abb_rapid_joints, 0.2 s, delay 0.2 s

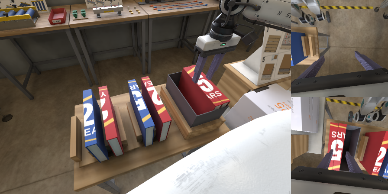R joints 120 81 -115 107 -84 94 -145, 389 -430 206, -1 1 -100, 16 99 1, 54. L joints 112 53 -97 80 -79 102 -153, 508 360 300, 0 0 -100, 0 100 0, 128. Torso joints 386. Base. Head -28 49. Camera 138 -37 559, 57 -31 -76, -47 -88 0
T_ROB_R: MoveAbsJ [120.1,80.7,-114.8,107.5,-83.5,93.6,-144.5], vmax, fine, tool0;
T_ROB_R: g_MoveTo 53.7;
T_ROB_L: MoveAbsJ [111.8,52.9,-97.3,79.7,-78.8,102.3,-152.8], vmax, fine, tool0;
T_ROB_L: g_MoveTo 128.0;
Set_torso [385.5];
Set_base [0.0,0.0,0.0];
Set_head [-28.0,49.4];

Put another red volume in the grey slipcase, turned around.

T_ROB_R: MoveAbsJ [120.1,68.8,-110.8,111.1,-77.0,93.4,-129.8], vmax, fine, tool0;
T_ROB_R: g_MoveTo 54.3;
Set_base [-0.1,0.0,0.0];
Set_head [-27.9,49.4];
